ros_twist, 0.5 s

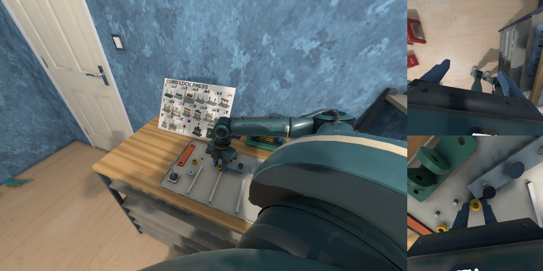R 369 -401 846, 0 0 -100, -99 -10 0, 30. L 365 301 1076, 17 3 -98, 17 -99 0, 110. Base. Head -42 38. Camera 93 -58 1358, 58 -53 -62, -67 -74 0

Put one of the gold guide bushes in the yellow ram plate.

right_twist: {linear: {x: 0.000, y: 0.001, z: 0.020}, angular: {x: 0.00, y: 0.00, z: 0.00}}
right_gripper: {position: 0.000}
left_twist: {linear: {x: 0.000, y: 0.000, z: 0.000}, angular: {x: 0.00, y: 0.00, z: 0.00}}
left_gripper: {position: 0.110}
cmd_vel: {linear: {x: 0.000, y: 0.000}, angular: {z: 0.000}}
head: {pan: 0.00, tilt: 0.00}
